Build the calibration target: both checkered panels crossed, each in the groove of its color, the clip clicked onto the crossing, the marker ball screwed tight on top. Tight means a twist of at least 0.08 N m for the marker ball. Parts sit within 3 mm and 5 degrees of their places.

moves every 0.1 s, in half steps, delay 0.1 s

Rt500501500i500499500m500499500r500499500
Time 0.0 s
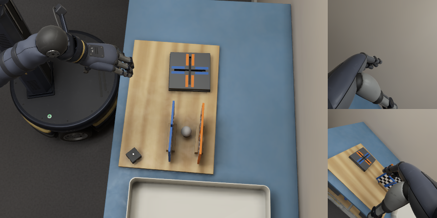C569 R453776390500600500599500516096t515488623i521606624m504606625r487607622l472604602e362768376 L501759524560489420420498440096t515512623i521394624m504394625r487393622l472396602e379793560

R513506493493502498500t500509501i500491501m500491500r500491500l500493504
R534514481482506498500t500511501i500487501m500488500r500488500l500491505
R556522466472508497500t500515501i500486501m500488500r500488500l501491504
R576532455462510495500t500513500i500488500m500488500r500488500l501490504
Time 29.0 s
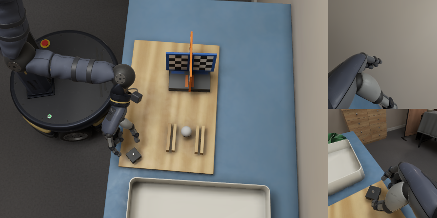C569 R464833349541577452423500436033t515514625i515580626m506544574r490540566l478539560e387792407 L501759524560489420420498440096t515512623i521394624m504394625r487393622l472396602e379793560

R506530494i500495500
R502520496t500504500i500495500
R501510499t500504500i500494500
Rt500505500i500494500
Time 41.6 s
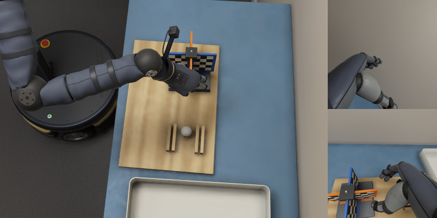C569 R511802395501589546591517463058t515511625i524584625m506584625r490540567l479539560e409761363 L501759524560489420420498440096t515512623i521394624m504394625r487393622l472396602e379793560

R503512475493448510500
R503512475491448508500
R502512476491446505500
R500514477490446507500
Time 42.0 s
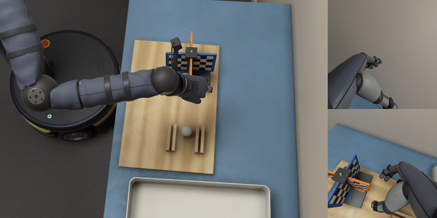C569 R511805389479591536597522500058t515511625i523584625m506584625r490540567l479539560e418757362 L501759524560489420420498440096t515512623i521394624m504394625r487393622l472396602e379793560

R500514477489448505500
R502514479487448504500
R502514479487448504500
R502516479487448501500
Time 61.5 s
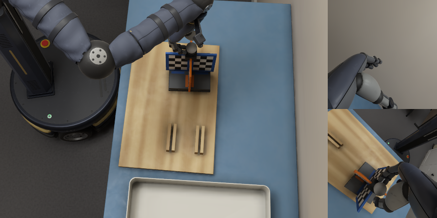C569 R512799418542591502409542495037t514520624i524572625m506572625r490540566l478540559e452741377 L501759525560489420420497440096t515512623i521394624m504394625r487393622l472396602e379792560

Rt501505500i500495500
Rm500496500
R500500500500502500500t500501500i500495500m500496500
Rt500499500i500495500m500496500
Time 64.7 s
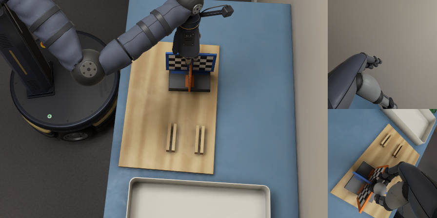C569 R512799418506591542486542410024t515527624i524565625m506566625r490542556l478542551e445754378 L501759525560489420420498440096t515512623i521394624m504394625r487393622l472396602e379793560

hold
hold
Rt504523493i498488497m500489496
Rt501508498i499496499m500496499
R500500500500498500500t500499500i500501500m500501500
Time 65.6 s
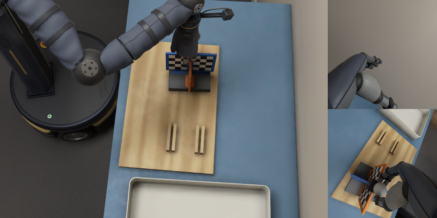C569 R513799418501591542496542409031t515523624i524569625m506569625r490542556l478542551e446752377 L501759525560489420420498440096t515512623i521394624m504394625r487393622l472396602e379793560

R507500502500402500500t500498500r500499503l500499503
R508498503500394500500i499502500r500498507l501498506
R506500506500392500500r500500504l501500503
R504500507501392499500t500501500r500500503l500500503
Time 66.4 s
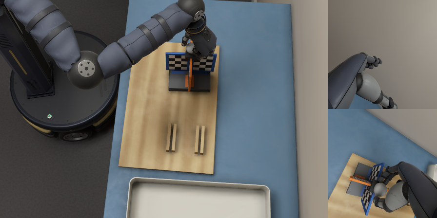C569 R513799418458590502590543493036t515521624i524573625m506572625r490541564l478540558e446744372 L501759524560489420420498440096t515512623i521394624m504394625r487393622l472396602e379793560

R497500508500392500500
R494502508501392499500r500499501
R494500506503392500500l500499501
R493498504500392500500
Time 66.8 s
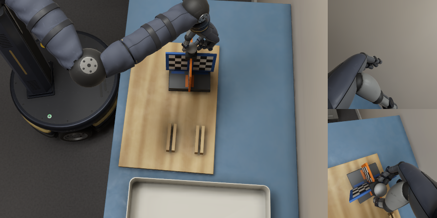C569 R513799419469591471568542560036t515521624i523573625m506572625r490540566l479540559e448743373 L501759525560489420420498440096t515512623i521394624m504394625r487393622l472396602e379793560

R491500503500392500500
R491500503500392500500
R492498500500392500500
R490500498500392500500
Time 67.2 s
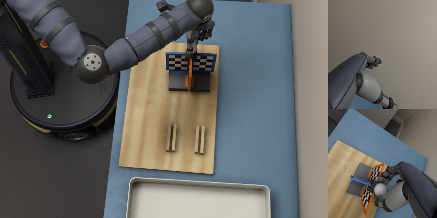C569 R512799419499590457503543590036t515521624i524573625m506572625r490540566l478539560e450743375 L501759524560489420420498440096t515512623i521394624m504394625r487393622l472396602e379793560

R492500497501392501500
R493500496501392501500e510486504
R494500494500396500500
R496500493500410500500
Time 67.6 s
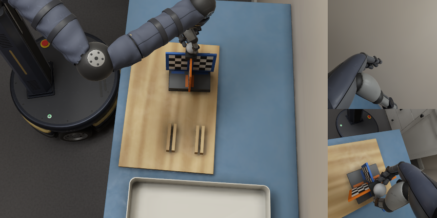C569 R512799419530591470437542565036t515521624i524573625m506572625r490540566l478539560e452740376 L501759524560489420420498440096t515512623i521394624m504394625r487393622l472396602e379792560

R497500494500430500500
R497500497500462500500
hold
hold
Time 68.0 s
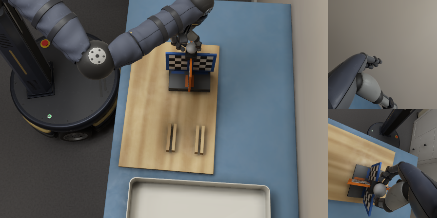C569 R511799418540590485416543533036t515521624i524573625m506572625r490540566l478539560e452740376 L501759524560489420420498440096t515512623i521394624m504394625r487393622l472396602e379792560

R501500501500500500500
hold
hold
R500498500499500501500t500504500i500496500m500496500
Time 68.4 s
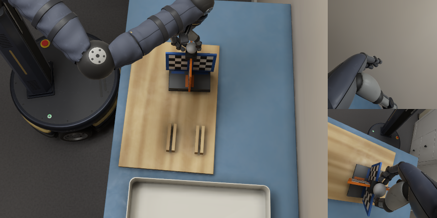C569 R512799419540590485416543533036t515521624i524573625m506572625r490540566l478539560e452740376 L501759525560489420420498440096t515512623i521394624m504394625r487393622l472396602e379792560

R501498499i500495500
Rt500504500i500495500m500495500
Rt500499500i500495500m500495500
R499500501500502500500i500495500m500495500
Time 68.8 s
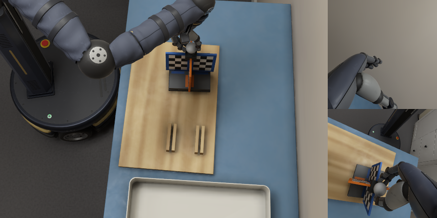C569 R512799418539591485415542533029t515524624i524568626m506568625r490540566l478539560e453740376 L501759525560489420420498440096t515512623i521394624m504394625r487393622l472396602e379792560

R499500501500508500500t500506499i500497499m500498499l501500499
R501498501500530500500t502520495i499494498m500495497r500501498l501501498
R503498503500554500500t503531490i498489496m500490495r500500497l501500497
R504500507500580500500t504531489i498486495m500487494r500500497l501500497
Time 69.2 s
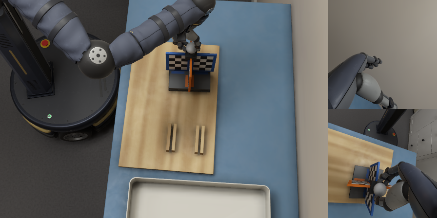C569 R512799418535591476425542550025t515527624i524566625m506567625r490541564l479539558e452740377 L501759524560489420420498440096t515512623i521394624m504394625r487393622l472396602e379792560

R504500507500600500500i498484495m499485494r500500497l501500497
R506500506500608500500m499485494r500500497
R508500503500608500500r500500497l500500498e492502491
R508500500500608500500r500500497l500500498e490498487
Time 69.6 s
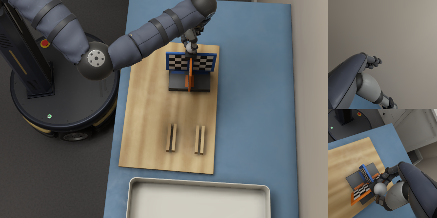C569 R512799419508591459481542589024t515527624i524566625m505566625r490540561l479539555e451742376 L501759524560489420420498440096t515512623i521394624m504394625r487393622l472396602e379792560

R508500500500608500500
R507500499500608500500r500501497l500501498
R507500496500608500500
R506500494500608500500
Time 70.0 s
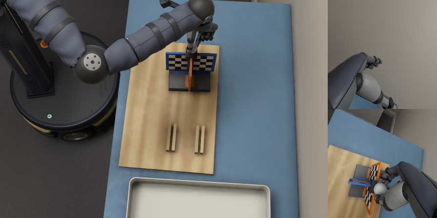C569 R513799419475591466551542575024t515527624i524566625m505566625r490541557l479540552e448743373 L501759525560489420420498440096t515512623i521394624m504394625r487393622l472396602e379793560

R504500493499610499500r500501499l500501499
R504502493499610499500
R503500492500608500500
R502500490500608500500r499501499l500501499
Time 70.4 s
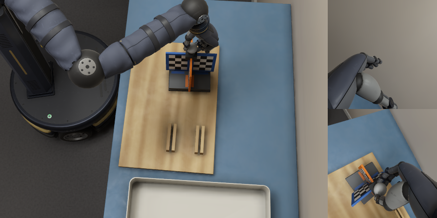C569 R513799418458591494590542514024t515527624i524566625m506566625r490542557l478541551e446744372 L501759525560489420420498440096t515512623i521394624m504394625r487393622l472396602e379793560

R499500490500608500500e494502497
R497502491499608501500
R496502493499610501500
R494502494497610500500
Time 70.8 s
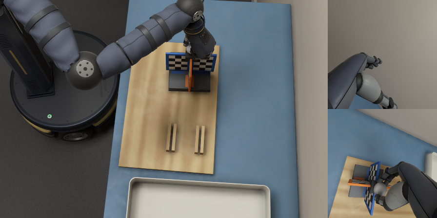C569 R513799418467590527572543445024t515527624i524566625m506566625r490542556l478542551e445746372 L501759525560489420420498440096t515512623i521394624m504394625r487393622l472396602e379792560

R494502494497608500500
R493502496500608500500
R492502497500608500500e507520519
R490502498499608501500e509520521
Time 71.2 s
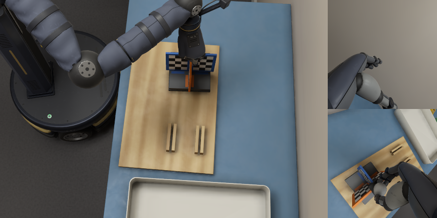C569 R513799418497591542509542410024t515527624i524565625m506566625r490542556l478542551e445751375 L501759525560489420420497440096t515512623i521394624m504394625r487393622l472396602e379792560

R492500500499606501500e508524526
R491502503499590501500
R494502503500570500500
R496500501500540500500t505530489m500486495r500501500
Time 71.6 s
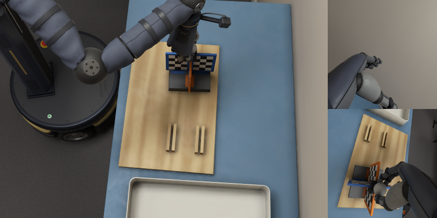C569 R512799418524591535451542424024t515527624i524565625m506566625r490542556l478542551e446756380 L501759525560489420420497440096t515512623i521394624m504394625r487393622l472396602e379793560

hold
hold
Rt503523493i498488497m500489496
Rt501508498i499496499m500496499
R501502499500496500500t500499500i500501500m500501500
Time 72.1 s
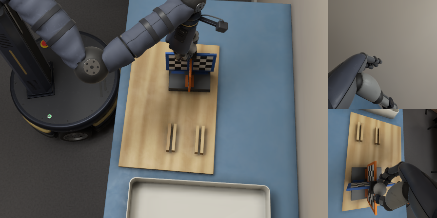C569 R512799418526591534447542427025t515526624i524566626m506566625r490543556l478542551e446756381 L501759525560489420420498440096t515512623i521394624m504394625r487393622l472396602e379793560

R501502499500490500500t500498500i500502500m500502500
R503500500500470500500t500498500i500503500m500504500
R504500499500444500500t500497500i500504500m500505500
R507500499500416500500t499496500i500504500m500504500r500498503l501498504
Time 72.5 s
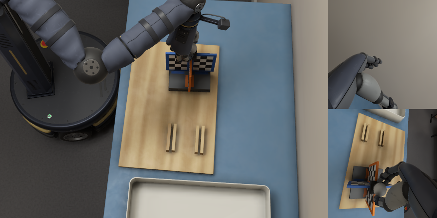C569 R512799417517591539465542416032t515523624i524569625m506570625r490543556l478542551e446754379 L501759525560489420420498440096t515512623i521394624m504394625r487393622l472396602e379793560

R508498500500396500500t500498500i500503500r500499503l500499503
R508498500500388500500r500498507l501498506e496468473
R507500502500388500500r500500504l500499503
R507498504500388500500r500500503l500500503
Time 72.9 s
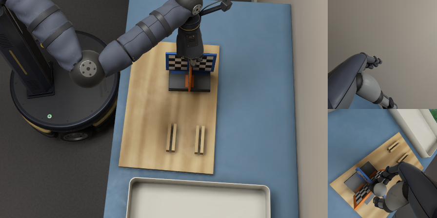C569 R513799417484591539536542417037t515520624i524572625m506572625r490541562l478540556e445749374 L501759524560489420420498440096t515512623i521394624m504394625r487393622l472396602e379793560

R507500507500386500500r500500502l500500502
R507500507500386500500r500500502
R504500507501388499500t500501500r500500502
R501498507501388499500r500500502l501500501e503482492
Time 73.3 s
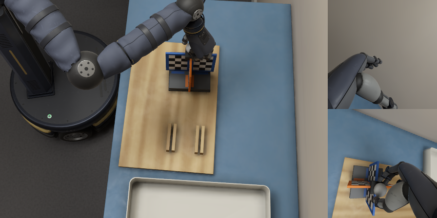C569 R513799418460591513586542472037t515521624i524572625m506572625r490541564l478540558e445745372 L501759525560489420420498440096t515512623i521394624m504394625r487393622l472396602e379793560

R500498508500388500500
R497500508500386500500r500499501
R496500510501386499500l500500501
R494500508501388499500
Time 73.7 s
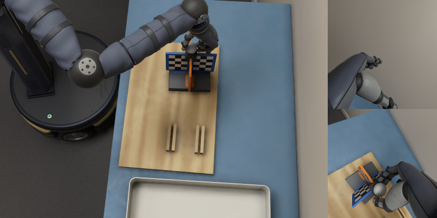C569 R513799419464591479578542546036t515521624i524572625m506572625r490540566l479539559e447743372 L501759525560489420420497440096t515512623i521394624m504394625r487393622l472396602e379793560

R493500507500388500500
R491500503500386500500
R491500503500386500500
R492498500500386500500
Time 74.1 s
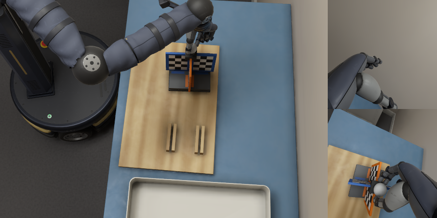C569 R512799419492591459517542589036t515521624i524572625m506572625r490540566l478539560e449743374 L501759524560489420420498440096t515512623i521394624m504394625r487393622l472396602e379793560

R490500498500390500500e514488509
R493500498501406501500
R496500498501428501500
R497500500500458500500
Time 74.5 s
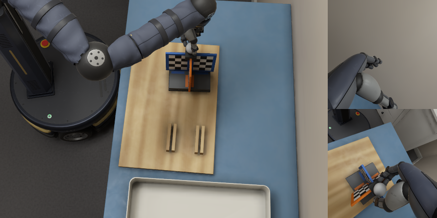C569 R512799419520591463456542579036t515521624i524572625m506572625r490540566l478539560e452741376 L501759524560489420420498440096t515512623i521394624m504394625r487393622l472396602e379792560

hold
hold
hold
Rt500504500i500495500m500495500
R500500497
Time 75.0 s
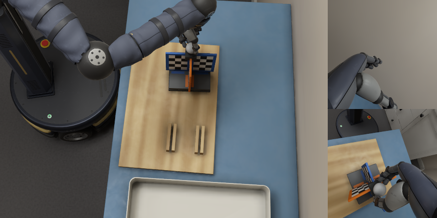C569 R512799419523591464451542576034t515522624i524571626m506572625r490540566l478539560e452741376 L501759524560489420420498440096t515512623i521394624m504394625r487393622l472396602e379792560

Rt500504500i500494500m500495500
Rt500499500i500495500m500495500
R500500500500502500500t500505499i499497499m500497499
R500500500500508500500t501517496i498492498m500493497r500501498l501500498
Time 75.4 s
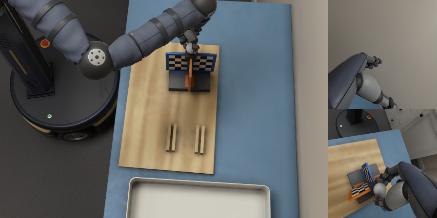C569 R512799419522591464452542577028t515523624i524566626m506566626r490540566l478539560e452741376 L501759525560489420420498440096t515512623i521394624m504394625r487393622l472396602e379792560

R501500501500530500500t503530491i498488496m500489495r500500497
R504500502500556500500t504531489i498486495m500487494r500500497l501500497
R506500503500582500500t504531489i498484495m499485494r500500497
R507500502500602500500t504530489r500500497l500500498
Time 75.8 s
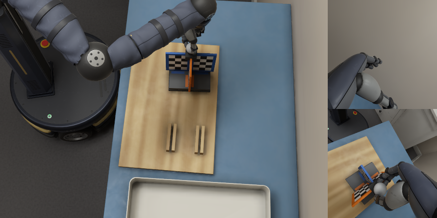C569 R512799419507591458484542589024t515527624i524566625m506566625r490540563l479540557e451742375 L501759524560489420420498440096t515512623i521394624m504394625r487393622l472396602e379792560

R508500500500612500500r500500497l500500498
R509500497500614500500r500500497l500500498
R507500496500614500500e486498486
R507500493499614499500r500501497l500501498
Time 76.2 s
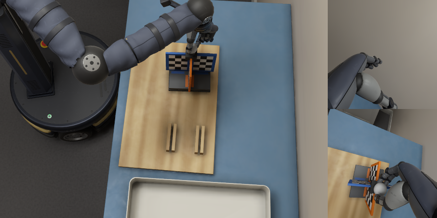C569 R513799419473591467556542571024t515527624i524566625m505566625r490540559l479540554e448743373 L501759525560489420420498440096t515512623i521394624m504394625r487393622l472396602e379792560

R507500493499614499500
R503502492500614500500t504529489l500501498
R502502490500616500500
R502502490500616500500t503528490i498485495r500501499l500501498
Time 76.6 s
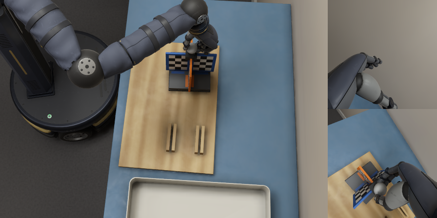C569 R513799418458591499591542504024t515527624i524566625m505566625r490541557l478541552e445744371 L501759525560489420420498440096t515512623i521394624m504394625r487393622l472396602e379792560

R497502491499614501500
R495502491499614501500e500508503
R495502491497614500500t503527490m500487495r499501499
R493500493497614500500i498486496
